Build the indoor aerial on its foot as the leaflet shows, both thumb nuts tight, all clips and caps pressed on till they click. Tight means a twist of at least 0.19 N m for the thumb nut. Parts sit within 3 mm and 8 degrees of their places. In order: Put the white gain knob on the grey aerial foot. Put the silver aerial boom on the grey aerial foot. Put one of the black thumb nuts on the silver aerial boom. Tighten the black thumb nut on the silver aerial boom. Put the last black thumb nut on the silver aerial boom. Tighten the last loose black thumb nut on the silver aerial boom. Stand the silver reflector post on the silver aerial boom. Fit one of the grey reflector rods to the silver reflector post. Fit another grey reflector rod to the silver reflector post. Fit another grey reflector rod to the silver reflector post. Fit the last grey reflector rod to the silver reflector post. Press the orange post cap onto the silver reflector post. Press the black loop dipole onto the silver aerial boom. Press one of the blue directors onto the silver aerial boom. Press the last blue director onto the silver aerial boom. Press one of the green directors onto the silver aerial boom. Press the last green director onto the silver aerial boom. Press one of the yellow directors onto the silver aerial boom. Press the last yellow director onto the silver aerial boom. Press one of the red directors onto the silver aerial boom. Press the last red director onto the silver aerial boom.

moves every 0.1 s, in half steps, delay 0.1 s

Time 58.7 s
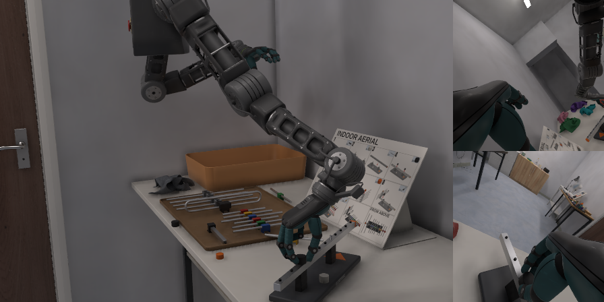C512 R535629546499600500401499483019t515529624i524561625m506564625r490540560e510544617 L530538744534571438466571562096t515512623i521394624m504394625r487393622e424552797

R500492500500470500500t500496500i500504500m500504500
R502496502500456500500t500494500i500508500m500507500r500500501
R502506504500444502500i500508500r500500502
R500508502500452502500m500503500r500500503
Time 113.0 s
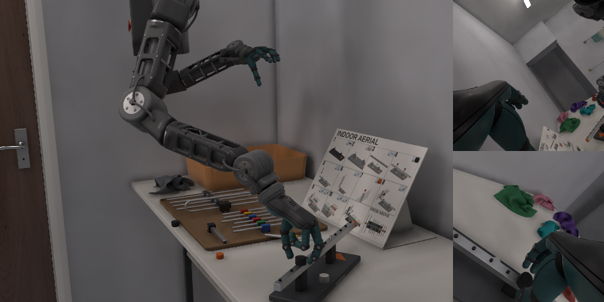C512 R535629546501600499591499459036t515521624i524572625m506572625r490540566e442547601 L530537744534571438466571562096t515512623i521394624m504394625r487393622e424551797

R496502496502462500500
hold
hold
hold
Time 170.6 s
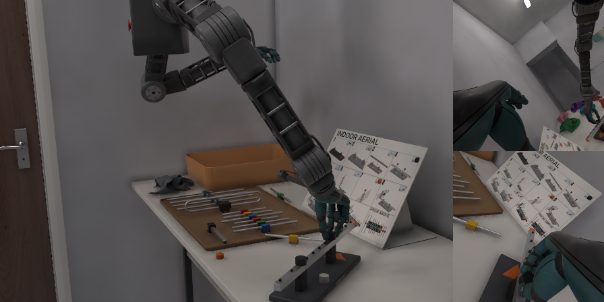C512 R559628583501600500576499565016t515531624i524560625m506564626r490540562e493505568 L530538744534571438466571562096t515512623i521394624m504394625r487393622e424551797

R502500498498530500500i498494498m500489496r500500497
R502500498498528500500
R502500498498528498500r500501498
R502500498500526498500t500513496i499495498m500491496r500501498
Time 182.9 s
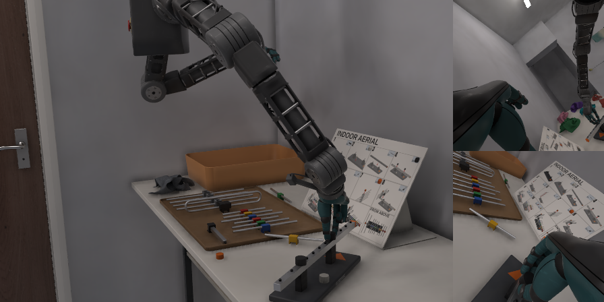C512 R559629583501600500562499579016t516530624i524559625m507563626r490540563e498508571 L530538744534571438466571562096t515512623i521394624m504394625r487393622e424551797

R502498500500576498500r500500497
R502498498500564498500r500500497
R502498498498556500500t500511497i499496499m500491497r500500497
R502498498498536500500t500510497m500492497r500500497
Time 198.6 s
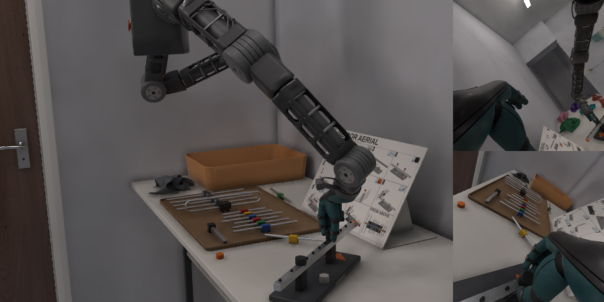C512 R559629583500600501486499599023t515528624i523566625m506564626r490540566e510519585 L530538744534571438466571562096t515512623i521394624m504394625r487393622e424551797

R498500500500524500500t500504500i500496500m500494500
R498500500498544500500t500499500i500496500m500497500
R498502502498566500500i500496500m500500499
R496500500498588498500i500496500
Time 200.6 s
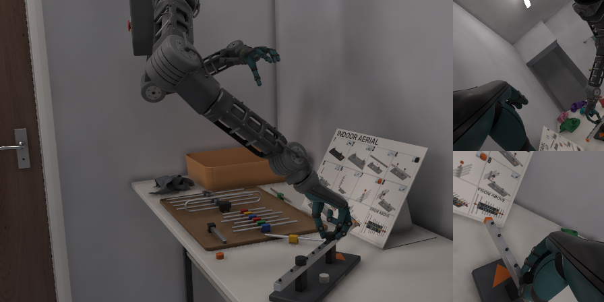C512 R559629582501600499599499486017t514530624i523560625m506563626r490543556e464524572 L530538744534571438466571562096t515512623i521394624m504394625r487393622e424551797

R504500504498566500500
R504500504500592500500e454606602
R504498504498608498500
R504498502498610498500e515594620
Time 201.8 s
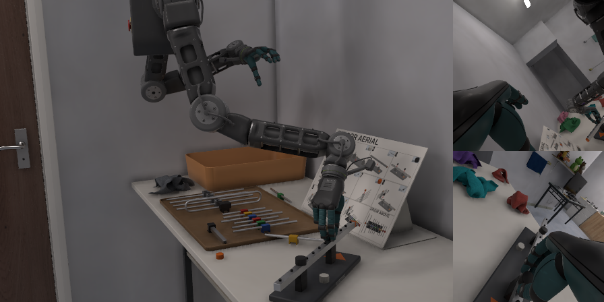C512 R558629583500600500426500433017t516530624i523560625m507562626r490543556e490556624 L530538744535571438466571562096t515512623i521394624m504394625r487393622e424551797

R502498502498610500500
R502498500498606500500
R502498502500572500500
R502498502500530500500
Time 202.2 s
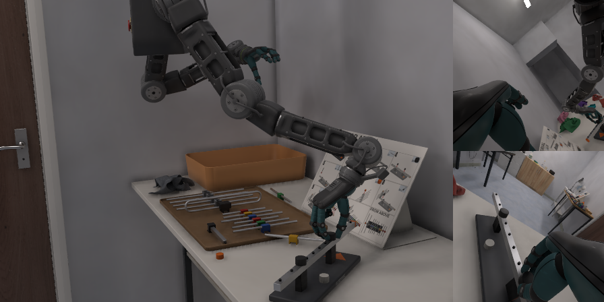C512 R558629583499600501401499486017t516530624i523560625m507562626r490543556e509546623 L530537744535571438466571562096t515512623i521394624m504394625r487393622e424551797

R502498502500506500500t499513497i500496499m499489496
Rt499514496
Rt499513496m499490496
R502498502500496500500t500505498i499498499m500496498
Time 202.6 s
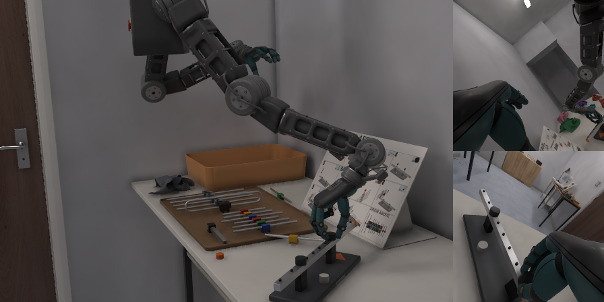C512 R558629583499600501401499490017t516530624i524560625m506562626r490543556e510546623 L530538744534571438466571562096t515512623i521394624m504394625r487393622e424551797

R502496502500492500500t500499500i499501500m500501500
R504494502500468500500t500497500i499503500m500503500
R504492502500438500500t500496500i500505500m500504500
R504494502500412500500t499492500i500509500m500509499r500499504
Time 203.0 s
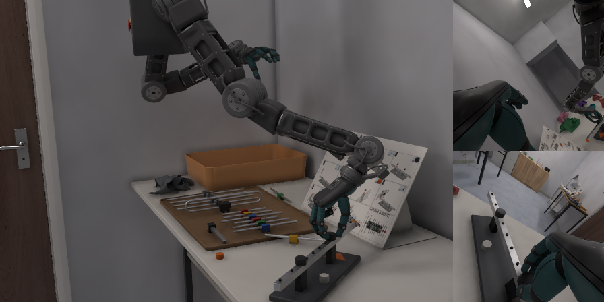C512 R559628583499600501405499468024t516526624i524565625m507566626r490543556e505550625 L530537744534571438466571562096t515512623i521394624m504394625r487393622e424551797

R504496500500396502500t499495500i500509500r500498506e402544497
R502498502500390502500i500505500m500504499r500498507
R500500504500388500500i500501500r500499505
R500500504500388500500r500500504e382512449
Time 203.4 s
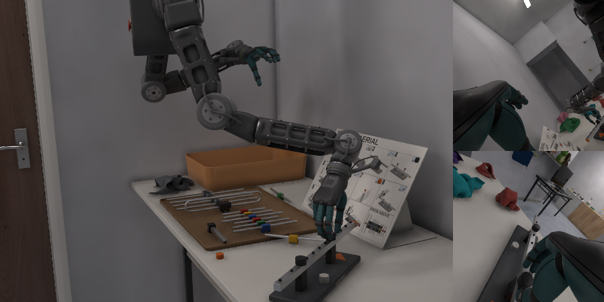C512 R559628583499600499455499411036t516521624i524572625m507572625r490540563e483558622 L530537744534571438466571562096t515512623i521394624m504394625r487393622e424551797

R502500502502386500500
R502500500502386500500
R500500500502388500500e408462407
R498500500502388498500
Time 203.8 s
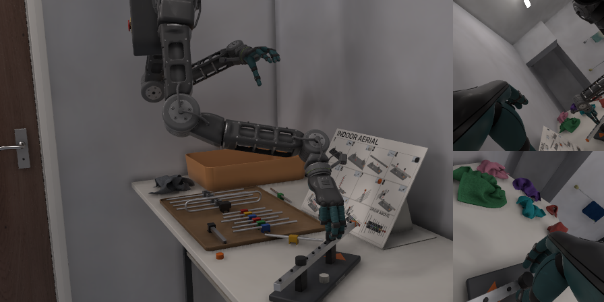C512 R559628584498600498535499406036t515521624i524572625m507572625r490541566e462554606 L530538745534571438466571562096t515512623i521394624m504394625r487393622e424551797

R500498498502388498500e446426386
R500498498502388498500
R500498498504388498500
R500498496504408498500
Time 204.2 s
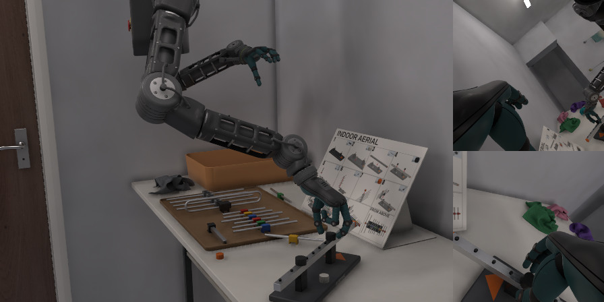C512 R558628584500600498592499462036t515521624i524572625m507572625r490541566e456537582 L530538744534571438466571562096t515512623i521394624m504394625r487393622e424551797

R503496492502434498500
R502498496502450500500
R502498496502454500500
R503498494502456500500
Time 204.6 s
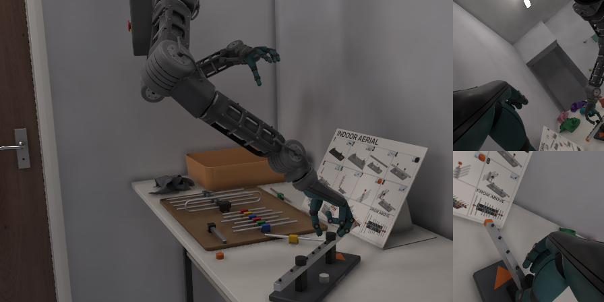C512 R559628584501600499600499508036t515521624i524572625m507572625r490541566e467520570 L530538744534571438466571562096t515512623i521394624m504394625r487393622e424551797

R503498494502466500500
R501496494502478500500
R498498498502482500500
R498500498500482500500
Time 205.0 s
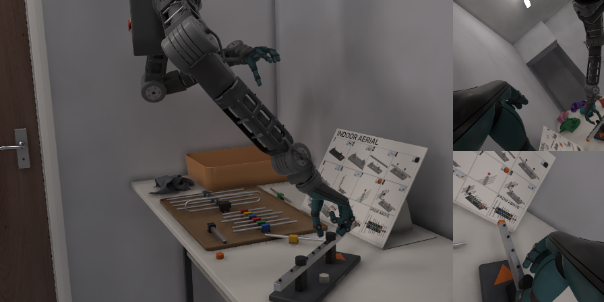C512 R559628583501600500597499524036t515521624i524572625m507572625r490541566e479510566 L530538744534571438466571562096t515512623i521394624m504394625r487393622e424551797

R500500496500482500500
R496500498500482500500
R496500496500482500500
R494502499500480502500
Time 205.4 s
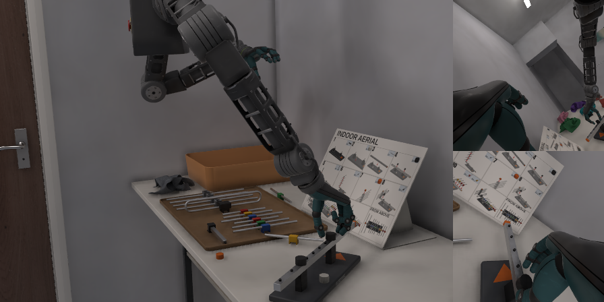C512 R559627583502600500593498537036t515521624i524572625m507572625r490541566e488505566 L530538744534571438466571562096t515512623i521394624m504394625r487393622e424551797

R498500500500480502500
R498500500500480502500
R496502500502482502500
R498502500502466500500
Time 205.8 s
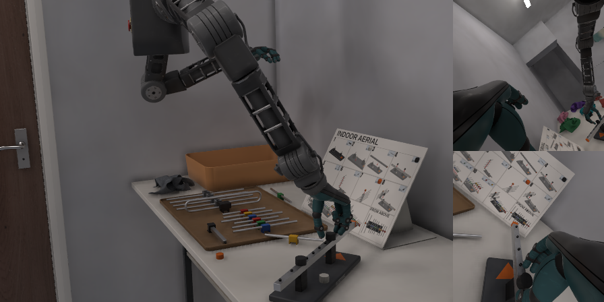C512 R559627582501600500587499550036t515521624i524572625m507572625r490541566e492503567 L530538744534571438466571562096t515512623i521394624m504394625r487393622e424551797

R500502502502434500500
R500500500500408500500
R500500498500394502500
R498504498500390502500
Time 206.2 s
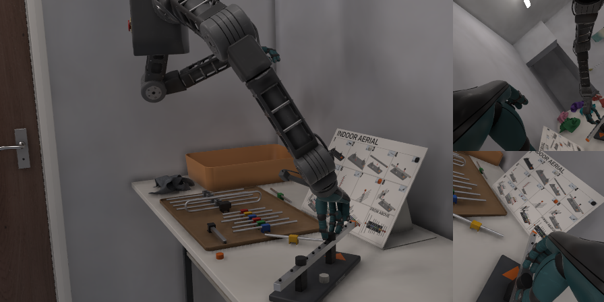C512 R559628582502600500534499594036t515521624i524572625m507572625r490541566e501507573 L530538744534571438466571562096t515512623i521394624m504394625r487393622e424551797

R502508500502388502500
R502508500502400502500
R502506502502442502500
R500502502500480500500
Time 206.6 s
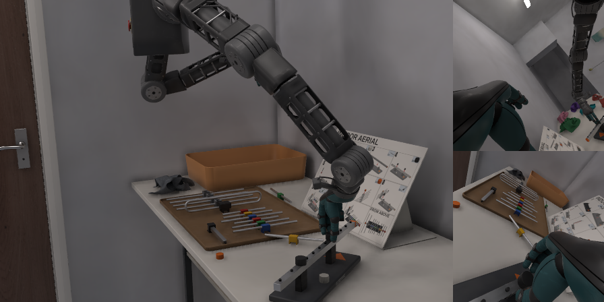C512 R560629583500600501480499598036t515521624i524572625m507572625r490541566e513518587 L530537745535571439466571562096t515512623i521394624m504394625r487393622e424551797

hold
hold
R500502502500504500500t500505500i500495500m500496500
R500502502500506500500
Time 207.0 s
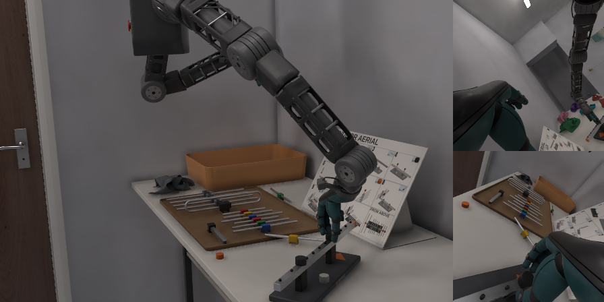C512 R559629583501600501479499598034t515522624i524571625m507571625r490541566e513518586 L530537744534571438466571562096t515512623i521394624m504394625r487393622e424551797

R498500500500508500500i500495500m500496500
R500500500500510500500t499504500i500495500m500496500
R500500500500516500500t499504500i500495500m500496500
R500500500500524500500t500504500i500495500m500496500
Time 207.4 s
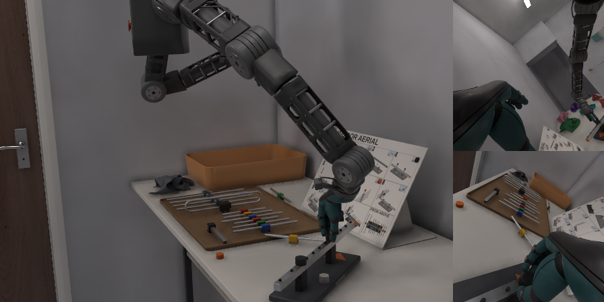C512 R559629582501600501489499599021t515528624i524563625m507565625r490541566e512517584 L530537744534571438466571562096t515512623i521394624m504394625r487393622e424551797

R498500500500540500500t500499500i500495500m500496500
R498500502500556500500t500501500i500499500m499500500
R498500500500572500500t501507498i499498499m500498499
R500500500498582498500t501513497i499496498m500495498r500500497
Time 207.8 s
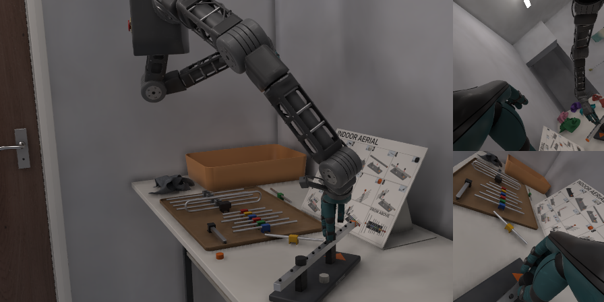C512 R559629583500600501526499597020t514528624i524561625m506565625r490541566e505511577 L530538744534571438466571562096t515512623i521394624m504394625r487393622e424551797

R500500500498588498500t502516495i499493497m500493497
R500498502500588498500r500500497
R502498500500576498500i499493498m499492497r500500497
R502498500500564498500t503514496
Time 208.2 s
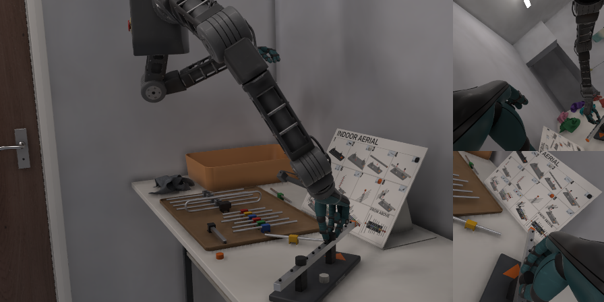C512 R559629583501600500576499565017t514530624i524560625m506564625r490541562e494506569 L530538744534571438466571562096t515512623i521394624m504394625r487393622e424551797

R504498500498556498500t503512497r500501497
R502498500498538500500t502509498i499495499m500495498r500501497
hold
Rr500501497
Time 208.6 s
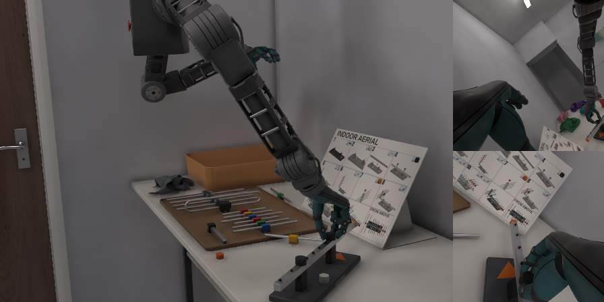C512 R559629583501600499591499541018t515530624i524560625m506564625r490542558e489505567 L530537744534571438466571562096t515512623i521394624m504394625r487393622e424551797

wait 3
R500498498
hold
hold
R500496498500498500500t501506499i499497499m500497499
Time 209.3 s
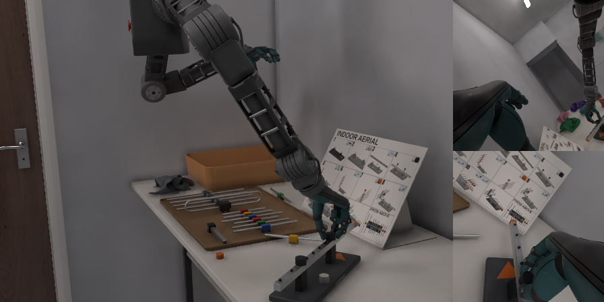C512 R559629583501600500591499541018t515530624i524560625m506564625r490543556e489505567 L530538744534571438466571562096t515512623i521394624m504394625r487393622e424551797

R500492498500492500500t500501500i500499500m500499500
R500492498500472500500t500498500i500502500m500502500
R500490498502448500500t500496500i500503500m500503500
R500494498502426502500t500492500i500510500m500508500r500499502
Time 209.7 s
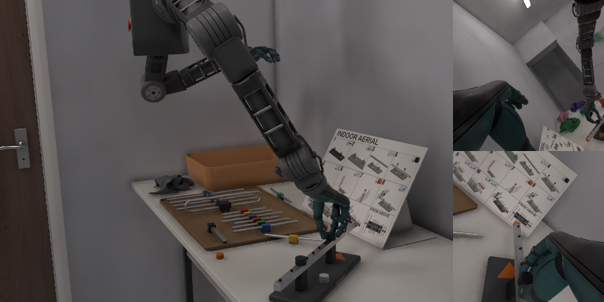C512 R559627582502600500581498559023t515527624i524563626m506566625r490543556e493504568 L530537744534571438466571562096t515512623i521394624m504394625r487393622e424551797

R498500498502412502500t500493500i500510500m500506500r500499505
R498502500502404502500t500497500i499506500r500498506
R498502500500400502500r500499506
R500504500500400500500r500499505
